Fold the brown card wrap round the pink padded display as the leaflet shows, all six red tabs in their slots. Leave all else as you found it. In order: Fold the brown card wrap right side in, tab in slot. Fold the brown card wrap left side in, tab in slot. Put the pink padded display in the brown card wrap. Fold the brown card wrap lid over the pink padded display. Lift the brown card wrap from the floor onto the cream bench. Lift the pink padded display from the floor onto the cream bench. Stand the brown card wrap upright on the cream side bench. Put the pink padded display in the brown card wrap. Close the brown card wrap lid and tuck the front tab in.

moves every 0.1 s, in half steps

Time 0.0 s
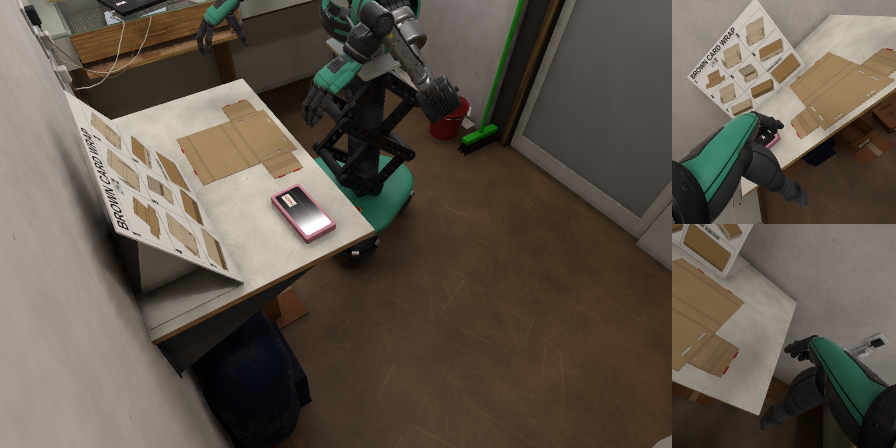C550 R420652545500600500411500454096t515488623i521606624m504606625r487607622l472604602e415635632 L494650467500600501589499546096t515512623i521394624m504394625r487393622l472396602e566664499

hold
B499502500
B497506501
L502500499 B494511501
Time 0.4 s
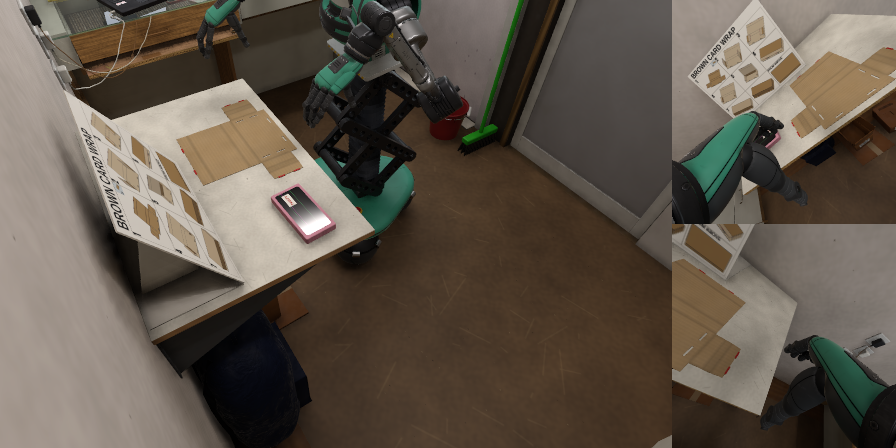C550 R421652544500600499411500454096t515488623i521606624m504606625r487607622l472604602e416635631 L494650467501600501589499546096t515512623i521394624m504394625r487393622l472396602e567664498

B491517501
B488522502
B485527503
B483532503
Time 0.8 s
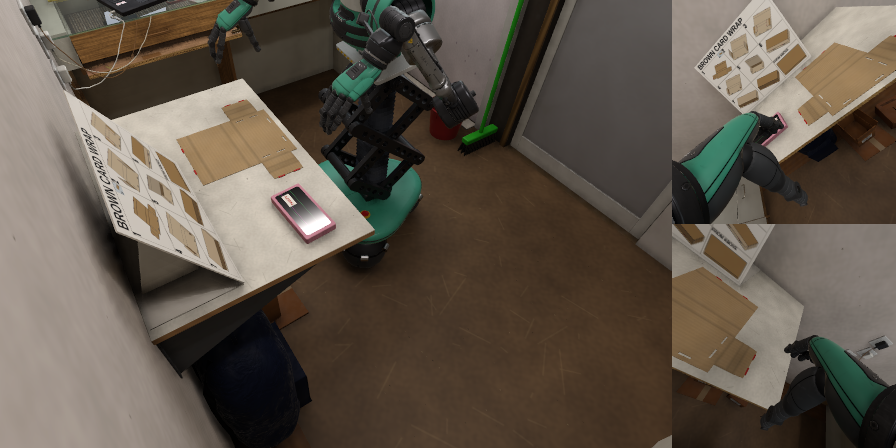C550 R431652537500600499412500453096t515488623i521606624m504606625r487607622l472604602e424635625 L505650460501600501588499547096t515512623i521394624m504394625r487393622l472396602e576664493

R503498501 B481536503
B479539504
B477541504
B476543504
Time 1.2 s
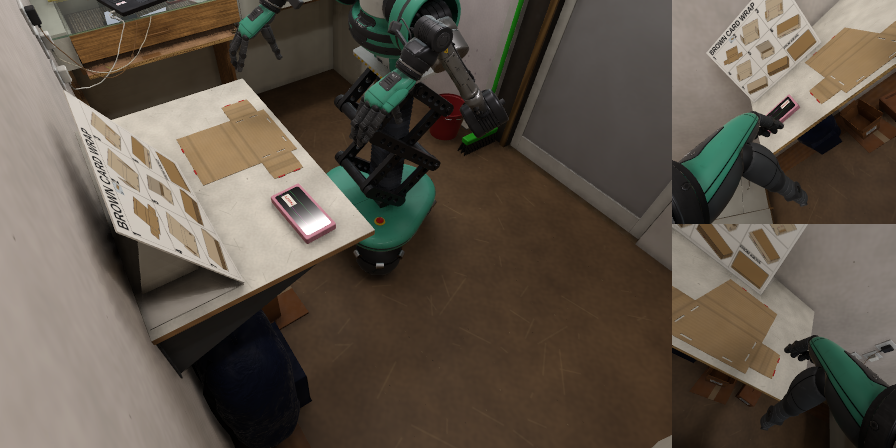C550 R448652526500600500412500452096t515488623i521606624m504606625r487607622l472604602e439635614 L523650449501600501588499548096t515512623i521394624m504394625r487393622l472396602e592664483

B476544504
B476545504
B477544504
B477543504
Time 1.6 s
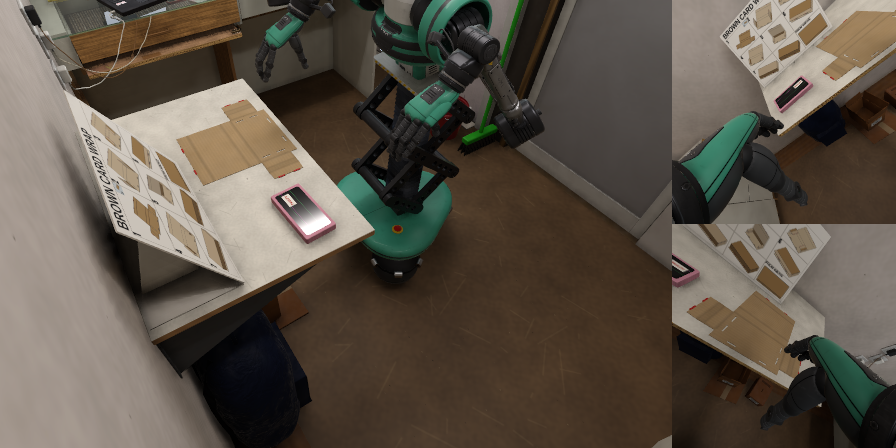C550 R466652513500600500413500451096t515488623i521606624m504606625r487607622l472604602e456635601 L542650437500600501587499549096t515512623i521394624m504394625r487393622l472396602e611664473

B478540504
B480537503
B482533503
B484529503
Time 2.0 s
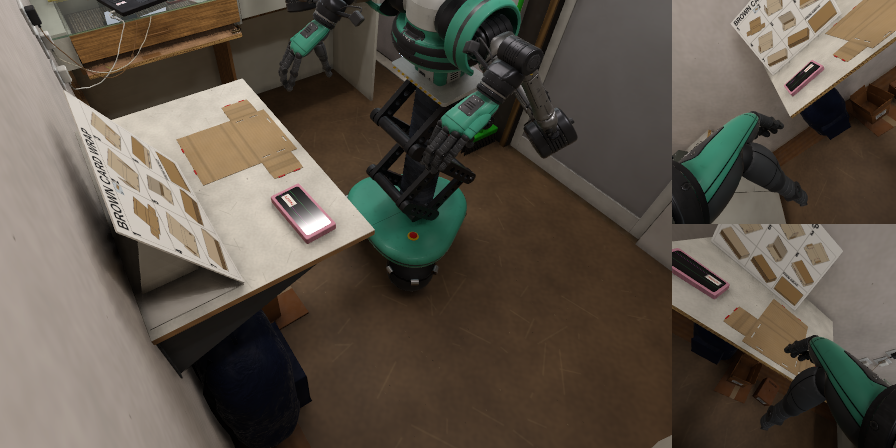C550 R482652503500600500413500450096t515488623i521606624m504606625r487607622l472604602e471635591 L558650428500600501587499550096t515512623i521394624m504394625r487393622l472396602e627664464

B487524502
B490519502
B493514501
B496508501
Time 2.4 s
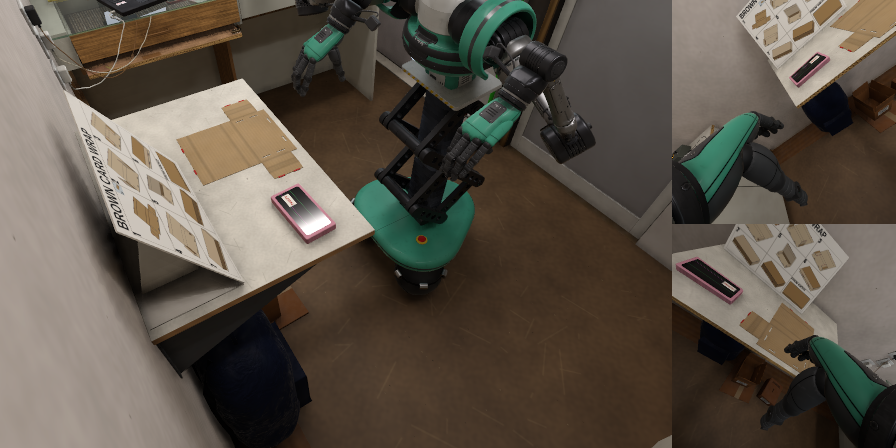C550 R489652498500600500413500450096t515488623i521606624m504606625r487607622l472604602e479635585 L566650424500600501587499550096t515512623i521394624m504394625r487393622l472396602e636664459

hold
hold
hold
hold
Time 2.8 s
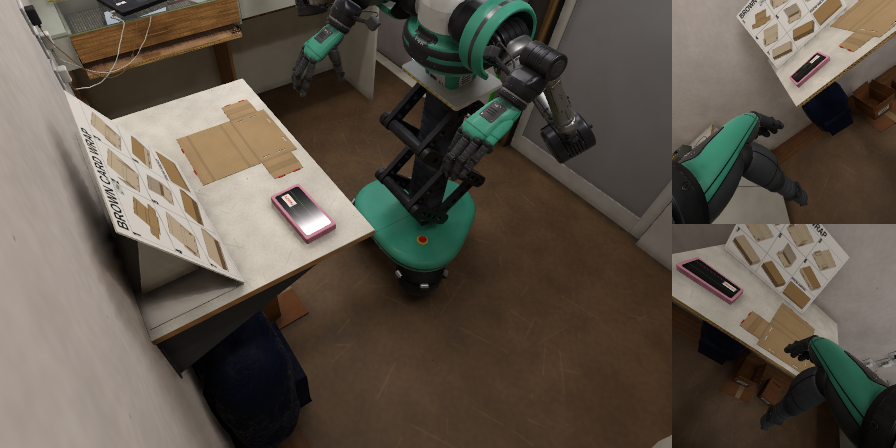C550 R489652498500600499413500450096t515488623i521606624m504606625r487607622l472604602e480635585 L566650424501600501587499550096t515512623i521394624m504394625r487393622l472396602e636664459

hold
hold
Lt514491502i501494498m500497500
Lt545465498i502482491m500486497r499494498l499499499
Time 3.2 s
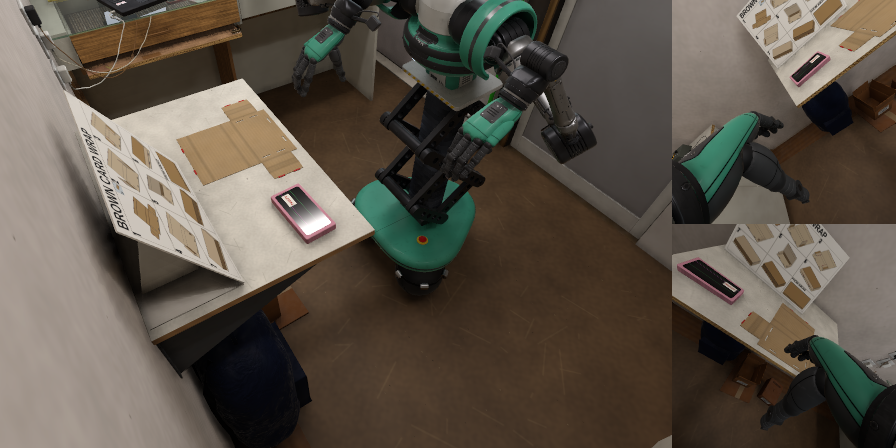C550 R489652498500600500413500450096t515488623i521606624m504606625r487607622l472604602e480635585 L566650424500600501586499550096t524507625i522392623m504392625r487393621l472396602e636664459

Lt559434481i504473484m500477494r498484493l497496498
Lt541415461i504470477m500466485r496469483l493489492
Lt501419454i503481483m500472484r497476485l490481483
Lt479447469i502492491m501479484r497481484l492487488
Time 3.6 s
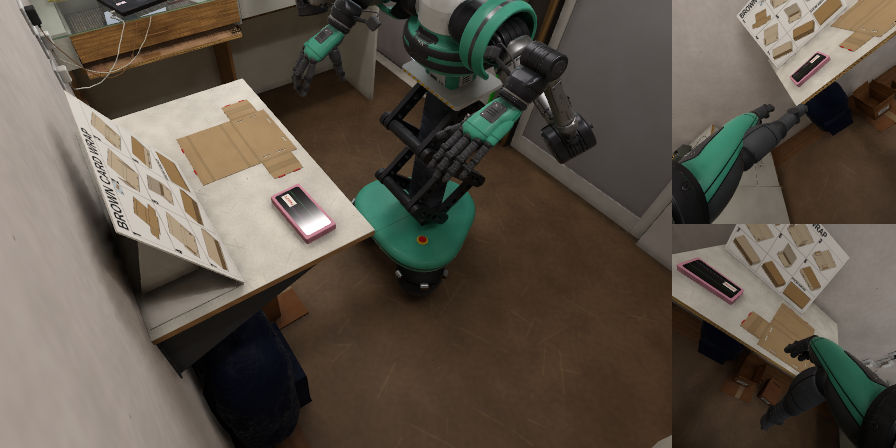C550 R489652498500600500413500450096t515488623i521606624m504606625r487607622l472604602e480635585 L566650424501600501586499550038t574411581i526360601m504354609r484363606l464382592e636664459

Li501495494m501489490r498491490l495494493
Lt488492497r499494494l498497497
Lt495497499
Rr500499500 Ll500500499
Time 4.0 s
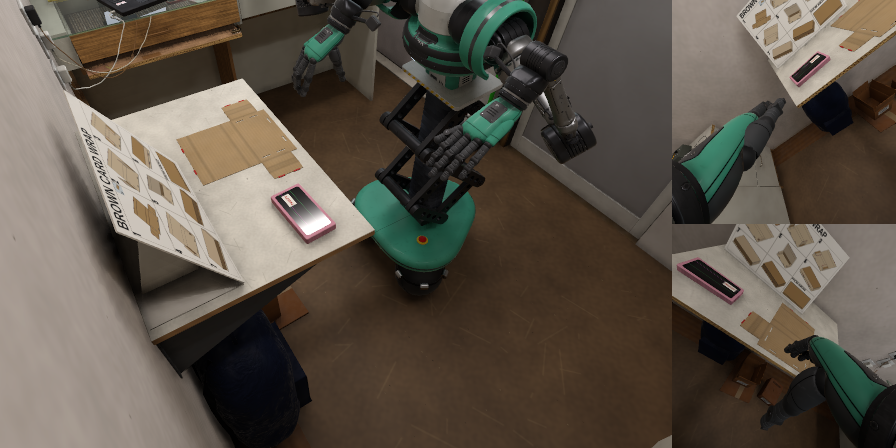C550 R489652498500600500413500450096t515488623i521606624m504606625r487607622l472604602e480635585 L566650424501600501586499550030t557396575i527357597m505346602r482355598l461379588e636664459

Ri501500500m501500500r500482501l500495503 Ll499499498
Ri502500500r501452490l503467506 Ll499498497
Ri502500500m502500500r502438461l507440489
Rr502457449l507443460 Lt501500500
